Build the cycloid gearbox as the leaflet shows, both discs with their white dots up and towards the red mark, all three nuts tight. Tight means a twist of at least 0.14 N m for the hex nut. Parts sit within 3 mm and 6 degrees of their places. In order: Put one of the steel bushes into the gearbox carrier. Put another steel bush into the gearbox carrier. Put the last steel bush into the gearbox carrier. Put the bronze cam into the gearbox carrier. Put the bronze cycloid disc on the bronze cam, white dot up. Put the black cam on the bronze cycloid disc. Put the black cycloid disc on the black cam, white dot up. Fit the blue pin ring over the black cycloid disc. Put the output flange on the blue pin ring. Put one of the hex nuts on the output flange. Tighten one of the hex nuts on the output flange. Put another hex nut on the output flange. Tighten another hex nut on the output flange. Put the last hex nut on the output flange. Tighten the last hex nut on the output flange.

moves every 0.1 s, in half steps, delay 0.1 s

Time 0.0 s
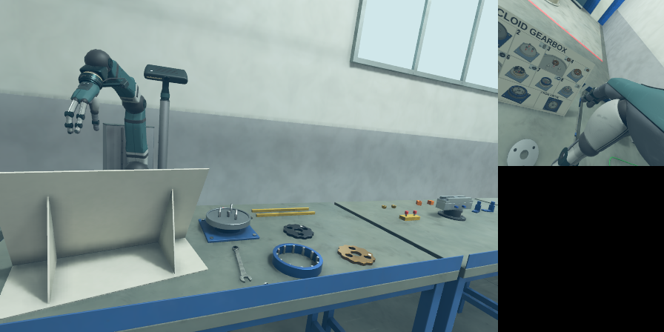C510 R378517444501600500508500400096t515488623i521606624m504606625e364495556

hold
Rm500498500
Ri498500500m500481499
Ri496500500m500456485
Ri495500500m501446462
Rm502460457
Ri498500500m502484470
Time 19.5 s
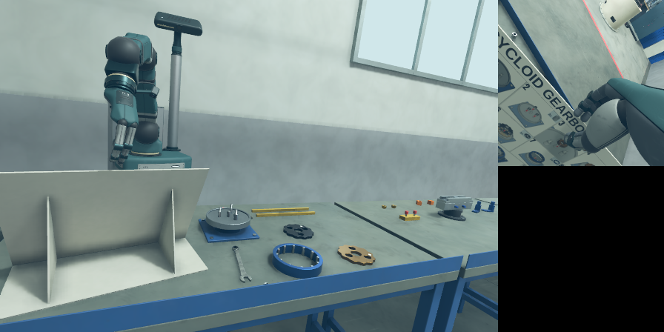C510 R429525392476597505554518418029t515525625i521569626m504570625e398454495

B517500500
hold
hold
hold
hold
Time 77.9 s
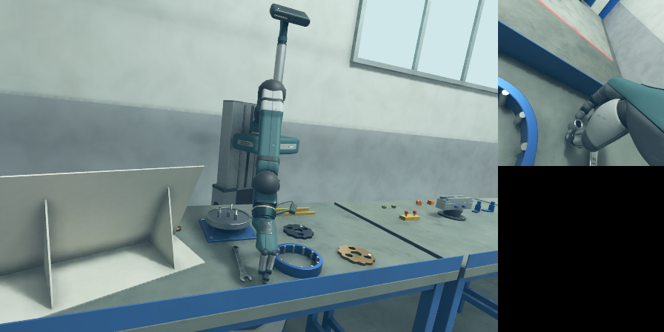C510 R518594402500600500499500400010t515529624i516565625m506543575e515475489

Ri500496500
Rt500503500i500496500
Rt500504500i500496500
Rt500504500i500499500
Rt500503499i500496499m500500499
Rt500508497i501491497m500500497
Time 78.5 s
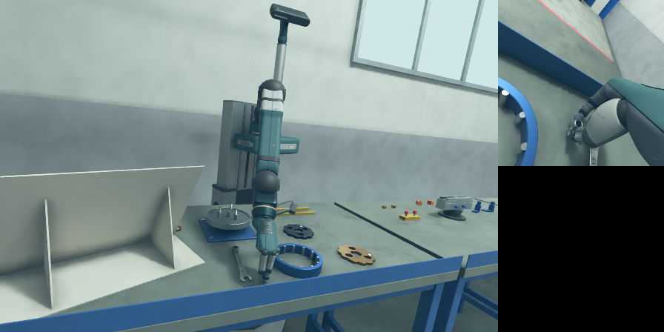C510 R518594402500600500499500400004t515533625i516561626m506543575e515475489

Rt501512496i502487495
Rm500500497
Rt502512496i502488496m500500497
Rt502513496m500500497
Rm500500497
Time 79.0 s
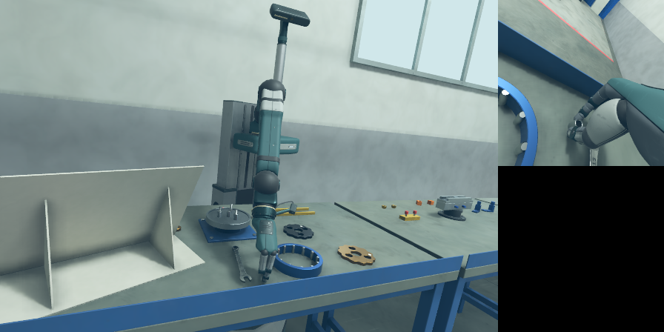C510 R518594402500600500499500400002t515534624i516559625m506544571e515475489

hold
Rt501512496m500500497
R499490503
R496472508m500500497
R490458528500502500500
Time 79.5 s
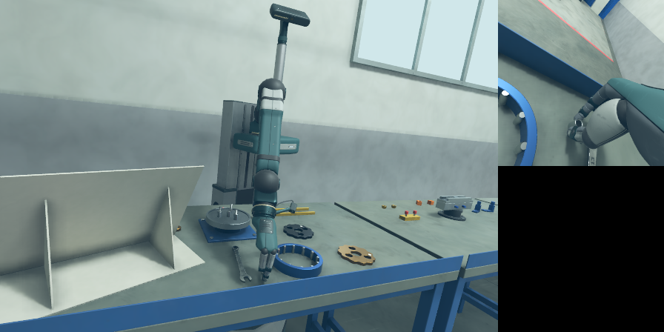C510 R518593402500600500499500400002t515534624i516559625m506544566e515474489

R478454560500504500500m500501497
R469456584500506500500
R465460596500508500500
R464464601502508499500
R463466603502508499500
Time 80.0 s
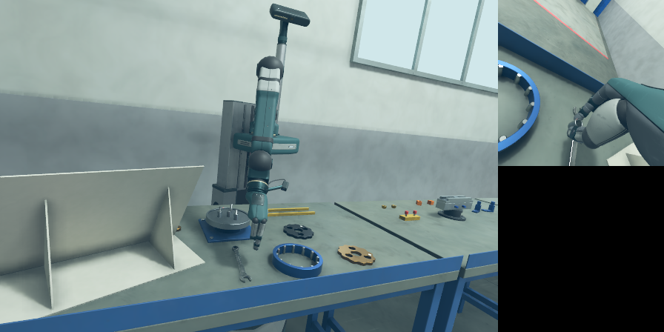C510 R511581422500600499494499400002t515534624i516559625m506545563e511455495

R463466603502508499500
R461466604502510499500
R461468604502512499500
R460468602502512499500
R460470602503512501500
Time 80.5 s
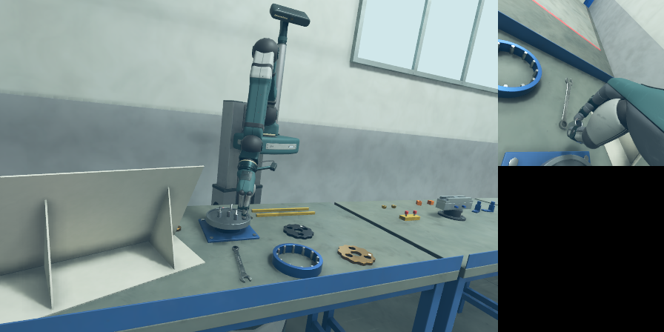C510 R501572450500600499484499401002t515534624i516559625m506545563e506438507

R459472606503514501500
R461480604502516499500
R463494597500516500500
R468508576500514500500
R479522545503508501500
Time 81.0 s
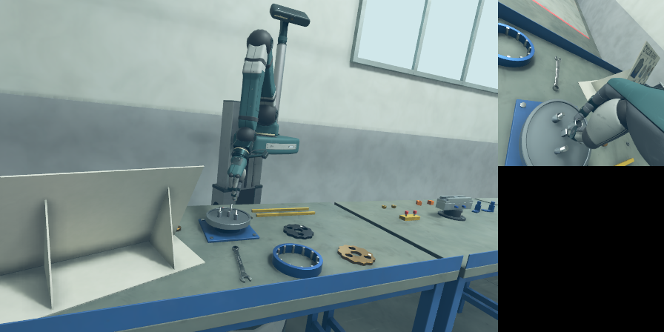C510 R491567477500600499471499404002t515534624i516559625m506545563e500428518

R489524523503504501500
hold
hold
R498500501
hold
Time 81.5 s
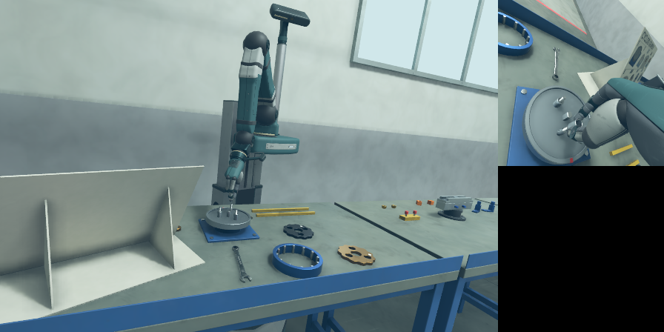C510 R489570481500600500468500405002t515534624i516559625m506545563e497430516

R499506498
R502512499
R502520499500500500500
R502524499
R500528500
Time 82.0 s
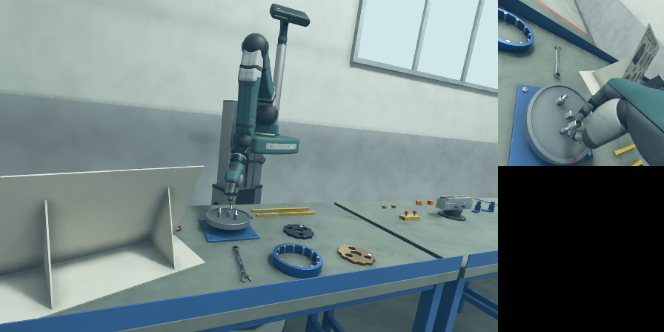C510 R489574481500600500468500405002t515534624i516559625m506545563e496432514

R500532500
R500530500
R501526502
R501518502
hold
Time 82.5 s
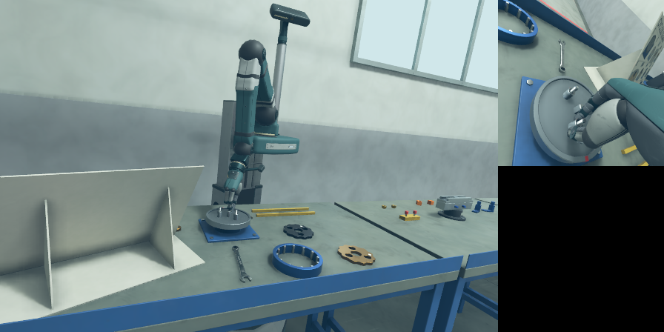C510 R489581481500600500469500405002t515535624i516560625m506545563e494440508

hold
hold
Rt502509497i502491497
Rt501503499i501497499
Rt500499500i500501500
Rt500497500i499503500
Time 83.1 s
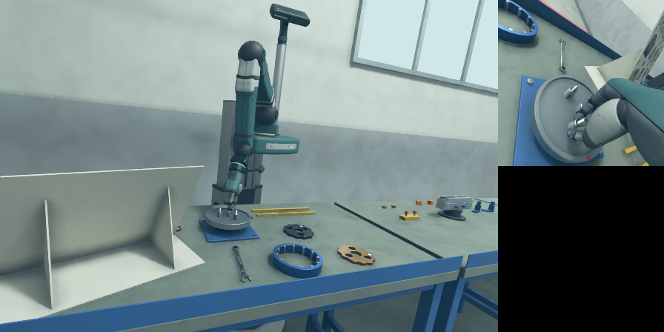C510 R489582481500600500469500405003t515534624i516560625m506545563e494441507

Rt500495500i499505500
Rt500494500i499506500m500499505
Ri499507500m500499504
Ri499507500m500499508
Ri499508501
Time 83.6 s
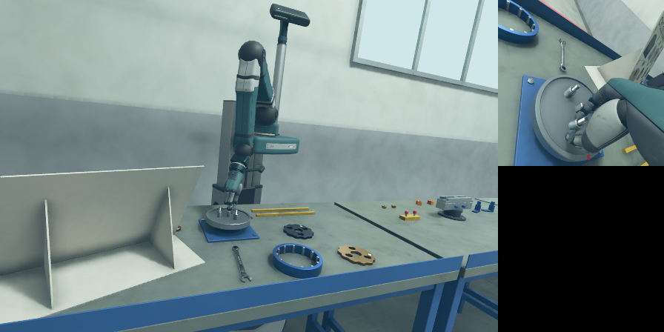C510 R489582481500600500469500405010t515528624i515563625m506544566e494441507

Ri499508501m500501504
Ri499508501m500500502
Ri499508501m500500502
Ri499509502m500500502
R498498494t500492501i499516501
R498480494t501491500i500519500
R493460492t500493500i500519500
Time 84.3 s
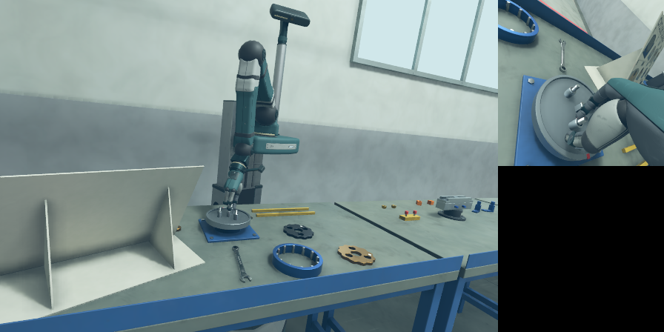C510 R489581482500600500468500405015t515525624i515567625m507543574e494441507

R471448482500506500500t500497500i500517500
R443450475500514500500i500510500
R415474467500518500500i500494500
R398504460500520500500i500490500
R391524458502520499500i500491500
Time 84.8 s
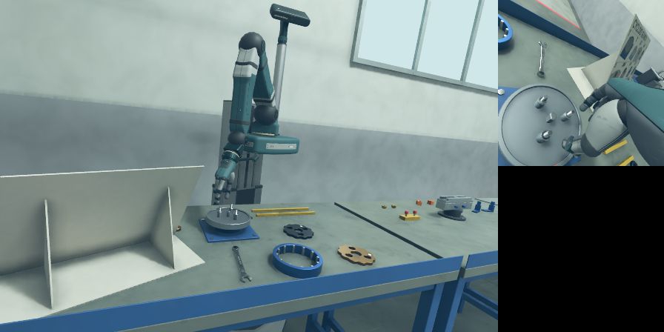C510 R478571476500600499460499408031t515518624i515585625m507543574e491431517

R389530459500518500500
R393530462499516503500
R401528468499514503500
R424522475500510500500
R450516483500506500500
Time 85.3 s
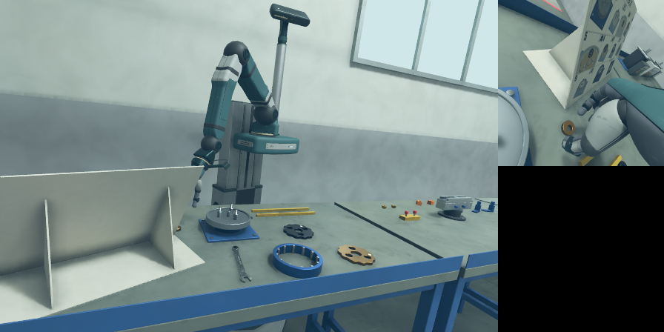C510 R450578465500600500446500416026t515518624i515576625m506543574e478442514

R475508494
hold
hold
R498500501
R498504501
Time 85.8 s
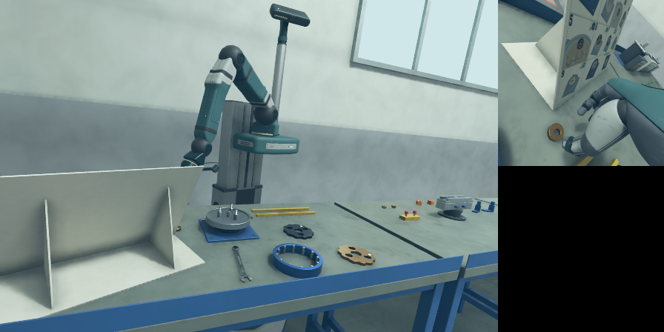C510 R444580462500600500443500418026t515518624i515576625m506543574e474445514

R502520499501494504500
R503538497504488507500
R504552494505484509500
R506556494505486509500
R505546496502492506500
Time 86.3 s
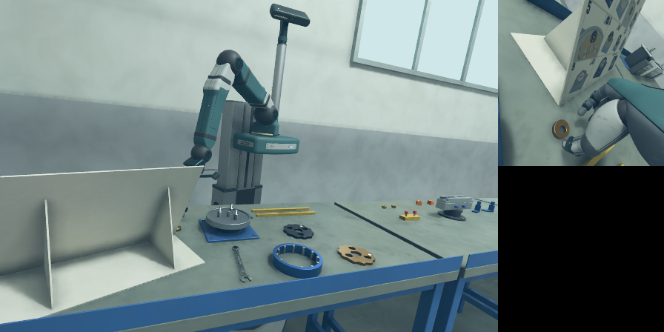C510 R444588462496600503450500414026t515518624i515576625m506543574e473451510

R502532499
R501516502
R500504500500500500500
R500502500
Rt500504500i500495500m500500499
Rt501508499i501492499m500500497
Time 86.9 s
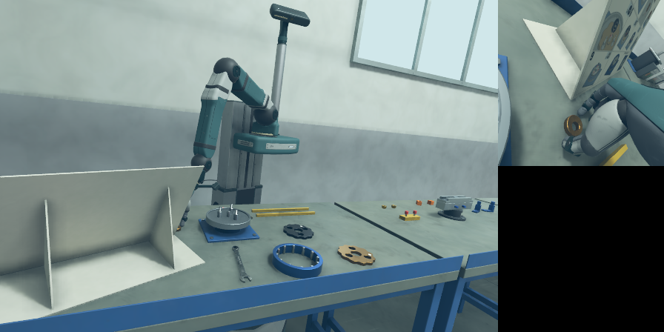C510 R444595462493600504453500412026t515518624i515576625m506543574e472458507

Rt501510498i501490498
R500502500499502498500t501510498i501491498m500500497
R498502501492518490500t500508499i500493499m500500497
R497500503485538480500m500500497
R496502506478550472500i501493499m500500497
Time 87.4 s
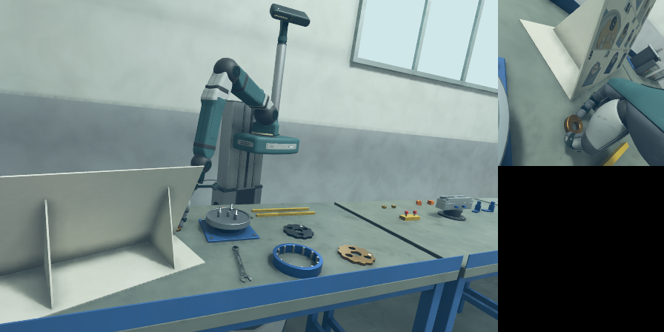C510 R444595461495600503451500413016t515525623i516568624m507544570e471458508

R496502506472556472500t501508499i501491499m500500497
R497504509465556472500m500500497
R497506511462554475500t502509498i501491498m500500497
R499508509461548477500t502507499i501492498m500501498
R501508508460542482500t502505499i501494499m500501498
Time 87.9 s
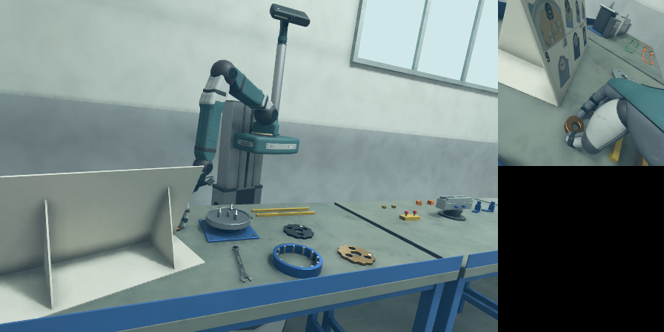C510 R444595462516594470413499450015t514526624i515568625m507544565e468460508

R501508508464532487500t501504499i501495499m500501499
R500508506470524491500t500504499m500500501
R499506504482514496500i500496499
Ri500495499
Rt499506499i500494499
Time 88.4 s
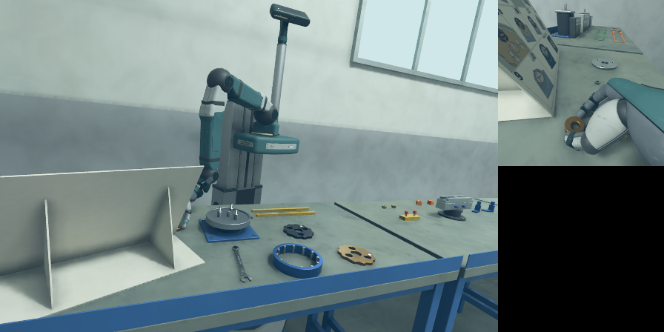C510 R444595462515579440403500476016t516525624i516568625m507544564e466468507

R501504502500500500500t499507499i500493499m500500499
hold
Rt500505499i501495499
R500504500t500502500i500498500
R500502500t500499500i500501500m500500501
Rt500496500i500504500
R500500500t500495500i500506500
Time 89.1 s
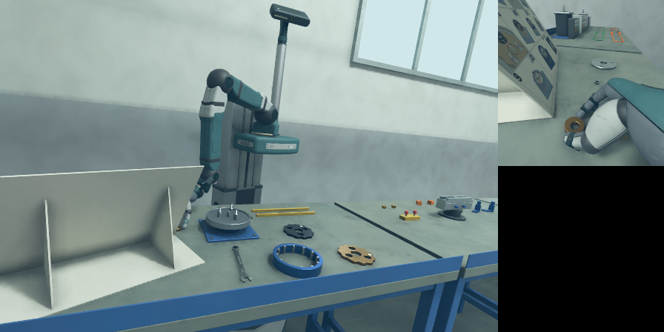C510 R444595462515578440403500476017t516524624i515568626m507544564e466468507

Rt499494500i499507500m500499505
R500498500504498501500i499506500m500499507
R499496496518488504500t499498500m500499507
R497496492533474510500i500501500m500500505
R499494490542460518500
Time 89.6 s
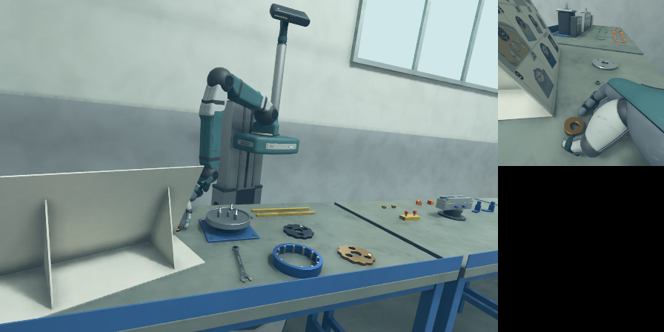C510 R444595462516582445404500472026t515518624i515576625m507543571e466466507

R501494489548448524500
R503496489548436530500i500499500
R505496490543432534500m500500501
R506500492535434535500
R504502494525442532500
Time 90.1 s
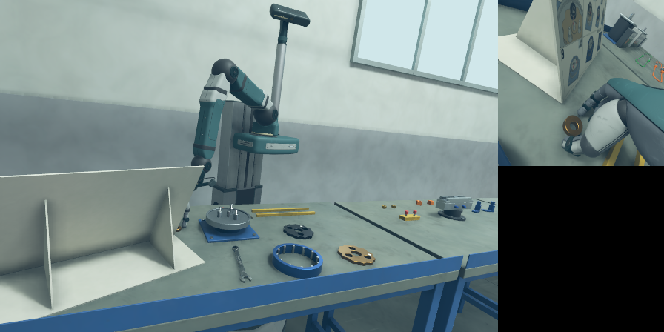C510 R444595462508599491430499428026t515518624i515575625m507543574e470458508

R503504497515466520500
R503502497504488507500
hold
R502502499
Rt500505500i500495500
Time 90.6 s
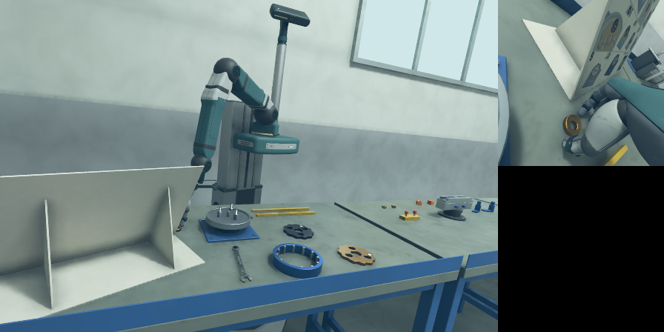C510 R444595461493600503453500412026t515518624i515575625m507543574e472458507

hold
Ri500495500
Rt500504500i500496500
Rt501501500i501498500
Rt501505499i501493499m500500498
Rt501509498i501489498m500500497
Rt501510498i501489498m500500497
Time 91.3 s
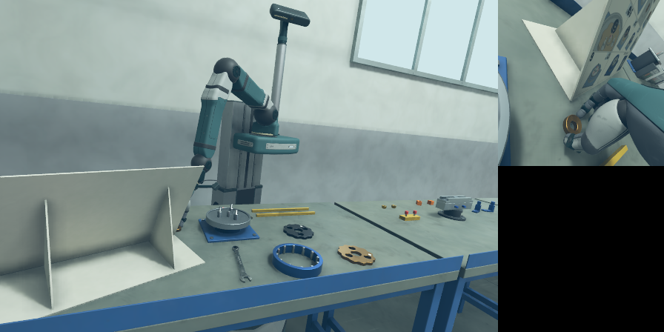C510 R444595461493600503453499412017t515523624i515569625m507543574e472458507

R501502502499504498500m500500497
R499502503494520487500m500500497
R497502503486536477500t500507499i501493498m500500497
R496504506479548473500t500506499i501494499m500500497
R494504508473556471500t500505499i500496499m500500497
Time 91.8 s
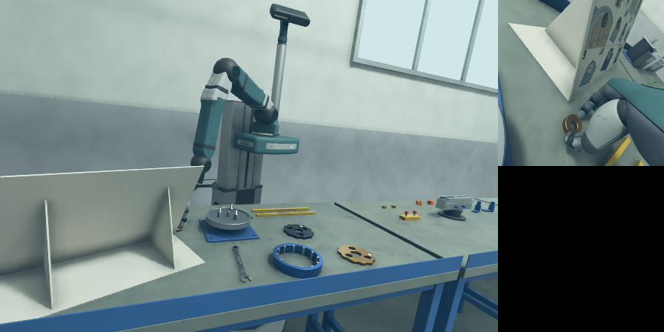C510 R444595461502600498441500419015t515525624i515567625m507543569e471458508

R495504510467556471500t501504499
R497506509462554475500t502503500i500497499m500501499
R499508509461548477500t502502500m500501501
R501508508462542481500
R501508508464534487500t500503500
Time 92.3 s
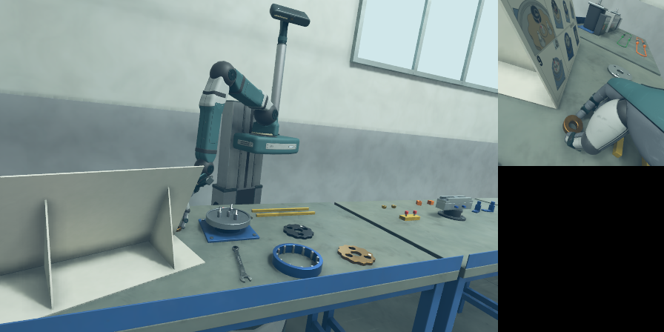C510 R444595462517591463410500457015t515525624i515568625m507544566e468462508

R501508508470524491500t500504499i501495499
R499508504482514496500t500505499i501494499m500500499
R498506501493506498500t499504499
Rt499505499
Rm500500499
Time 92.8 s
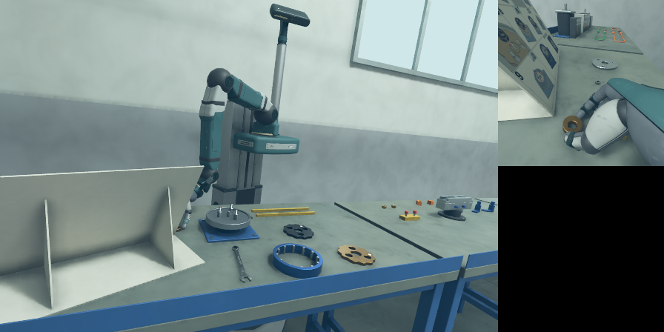C510 R444595462515579441403500475015t516525624i515567625m507544566e466468507

R500500500
hold
hold
hold
Rt500504499i501496499
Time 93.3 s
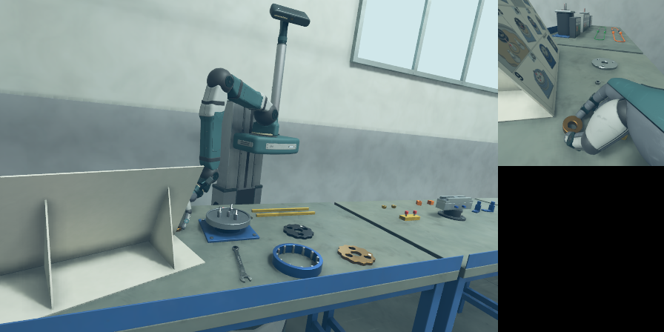C510 R444595462515579441403500475015t516525624i515567625m507544565e466467507

R500502500t500502500i500498500
Rt500499500i500501500
Rt500497500i500503500
Rt500495500i500505500
Rt500494500i500507500m500499503
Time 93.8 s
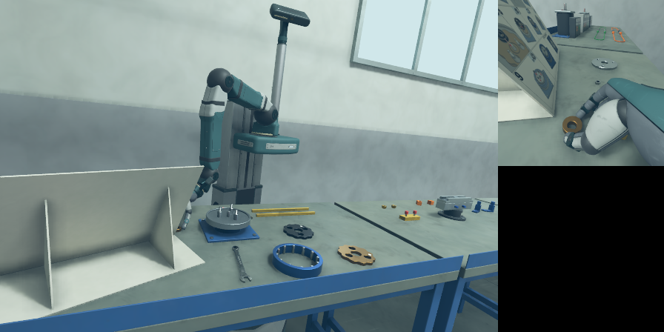C510 R444595462515579441403500475017t516524624i515568625m507544565e466468507

Rt499493500i500508500m500500506
Rt498494500i499507500m499500506
Ri499505500m499500505
Rt498496501
Rt499501500i500501500m500500502
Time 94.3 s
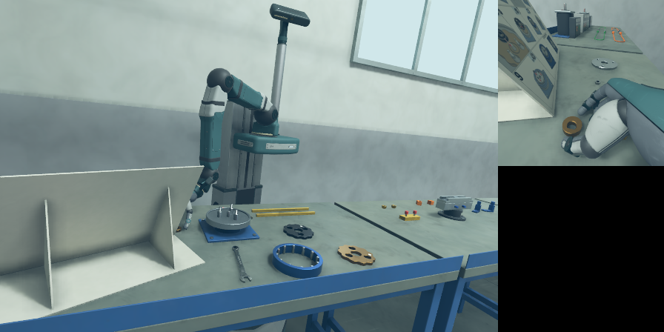C510 R444595462515579441403500475028t516517624i515577625m506544572e466468507

R500500500t500506500i501495500
Rt500511499i501490499m500500497
R500498494515488506500t500511499i501490499
R500494487534472512500t499497501i499503501m500500502
R499492485544456519500t498492501m500500502
R500494487551444525500t499492501m500500502
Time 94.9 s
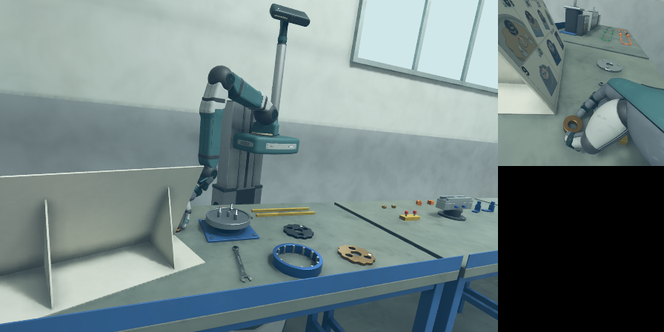C510 R444595461517586452406499466017t516525624i516570625m506543572e467464507

R503498491546440529500m500500501
R503502491537440530500t499498500
R503504495523460520500t499500500
hold
hold
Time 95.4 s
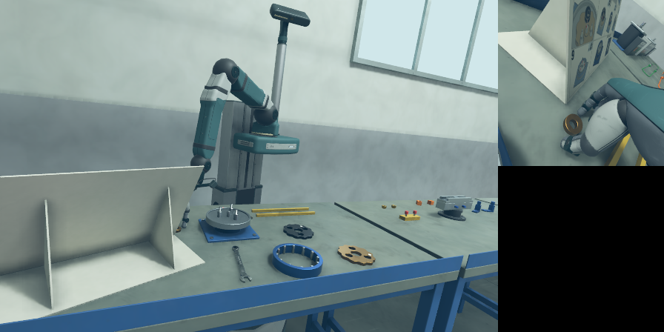C510 R444595461507600494434500425027t516517625i515576626m506543574e471458508

R502502499500500500500t499504500i500495500
Rt499506500i500494500
Ri500493500
R500504500t500502499i500497499
Rt501506499i501492499m500500499
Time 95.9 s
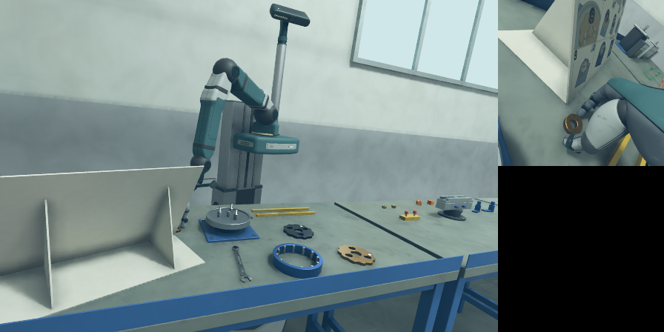C510 R444595460506600495435500424020t515522625i515572626m506543574e471458508

Rt501510498i502489498m500500497
Rt501510498i502488498
Ri501490498m500500497
Ri500492498m500500497
R501502502496510493500t500506499i500493498m500500497
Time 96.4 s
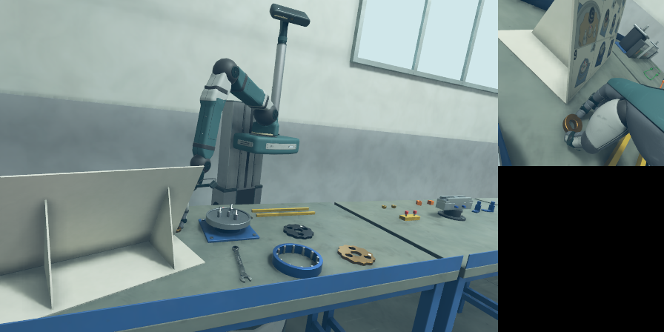C510 R444595460506600494435500424014t516526624i516568625m506543570e471458508

R499504504489524487500t500505499i500494499m500500497
R497504505484532484500t500504499i501495499m500500497
R497504505480534484500t501503499i501496499
R499504504480532484500t501503500m500501499
R500506506481528487500i500496499m500501501
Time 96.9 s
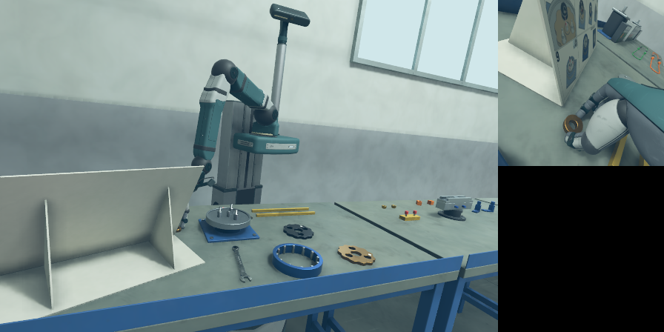C510 R444595461515597479419500441015t515525624i516568625m506544566e470459508

R499506504487516494500t501506499i500493499
R500504500497502499500m500500499
R499504498505492503500t501505499m500500498
R499504498508488506500t501504500i501495499
R502504499508490504500t500503499i500497499m500500501
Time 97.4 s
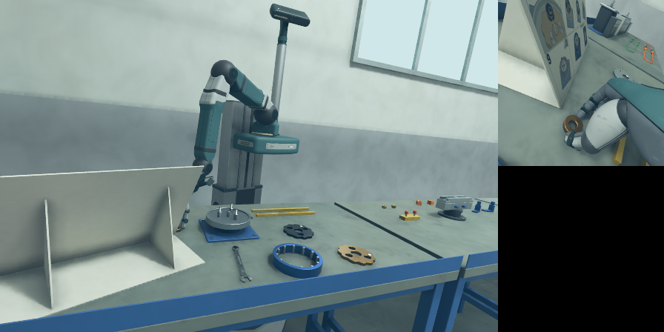C510 R444595461516596475416500445015t516525624i515567625m506544565e469460508

R502504499t499502500i500498500
Ri500498500m500500503
Rt499503500i501497500
Rt499504499m500500502
Rt499508498i501493498
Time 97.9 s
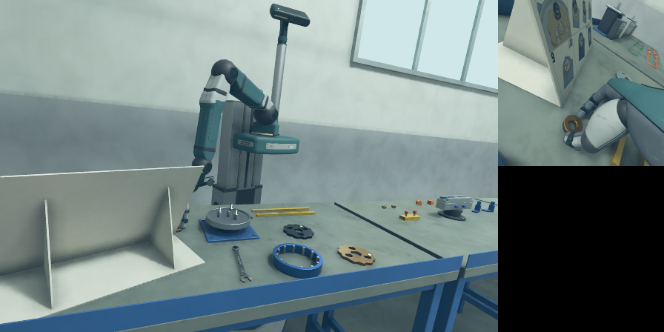C510 R444595461516596478418500443016t516525625i515568625m506544568e469459508

Rt499512497i501489497m500500498
Rt500511497m500500497
Ri501489497m500500497
Rm500500497
R500504500
R500502500
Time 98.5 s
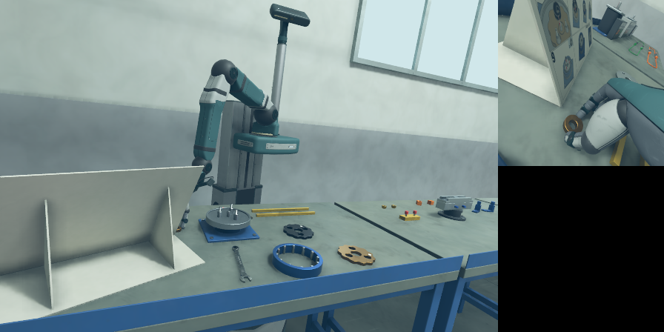C510 R444595461516596478418500443015t515526624i515567625m507544564e469460508

R503488501
R505466503
R525442506498498501500
R554430516497496499500
R577430521499492496500
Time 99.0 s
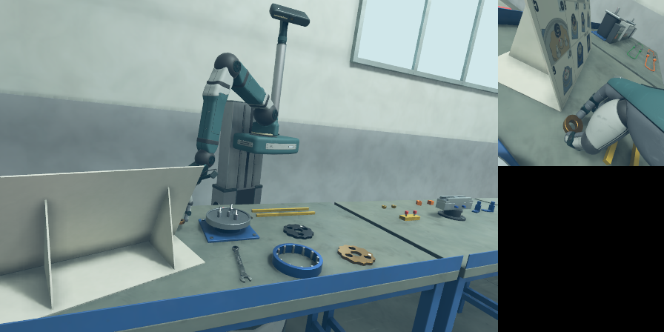C510 R448586462516596478419500442015t515526624i515567625m507544563e472453510

R590436525499490496500
R597444527499490496500
R601450525498488494500
R603462525500486494500
R599476524501486496500
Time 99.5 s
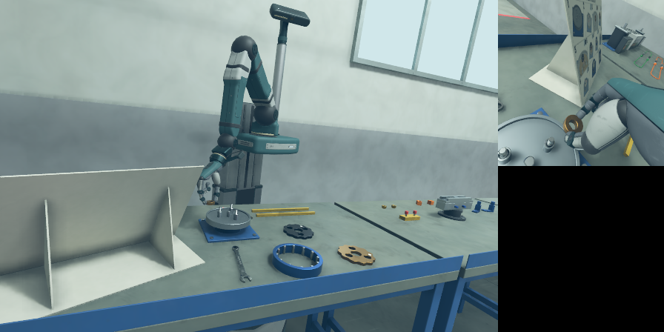C510 R473570470521595478425502434015t515526624i515567625m507544563e486435516

R573500518499488496500
R542520507
R519520500
R508510499501498497500
hold
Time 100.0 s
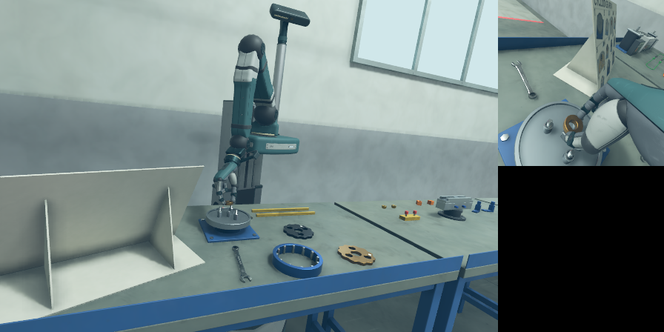C510 R486572473525595479430503429015t515526624i515567625m507544563e493434513

hold
R501500496506496500500
R498504494513494500500
R499508496512494498500
R499512498512496498500
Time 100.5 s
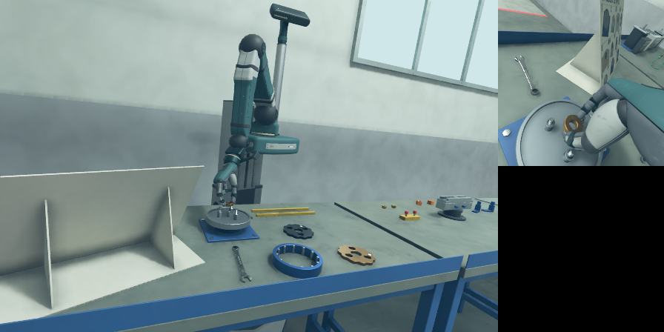C510 R486572473526596486432508427015t515526624i515567625m507544563e493434514

R499522498508496499500
R499530498
R500528500
R500520500
R499516503
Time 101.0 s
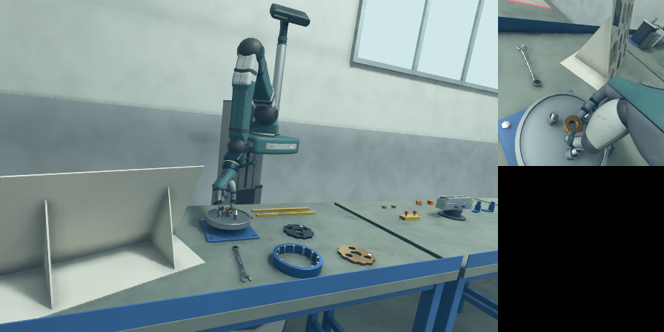C510 R486579472526596491434511426015t515526624i515567625m507544563e492438510

R499516503
R499520503
R499522504
R499518504
hold
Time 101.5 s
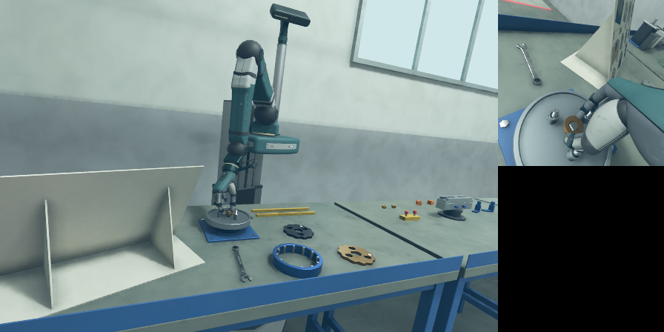C510 R486581472525596490434510426015t515524624i516564624m507544563e491440508

hold
R502500506
R504484505
R501470504
R501464504499502498500
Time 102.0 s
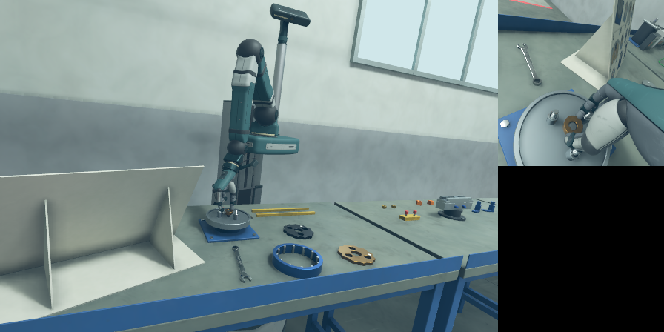C510 R486579472526596491434511426015t515524624i515566625m507544563e492439510

R503478503t501510498i501491498m500501499
Ri502490498
R499500498
hold
hold
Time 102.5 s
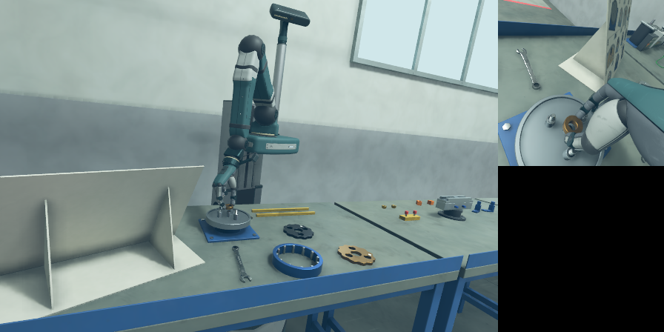C510 R486575473526596491433511426016t515525624i516566625m506545562e493435513

R500502500494504500500
R500508500489506499500
R500516500
R500520500
R500520500
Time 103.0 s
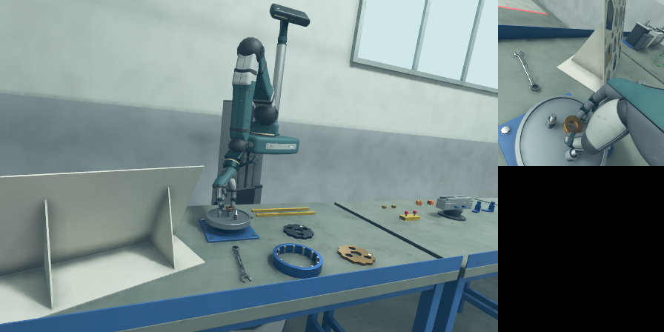C510 R486577473526595486431508428016t515525624i516566625m506545562e492437511

R498516501t502511498
R499516503
R501516502
R501518502t503512498i500490497
R499520503
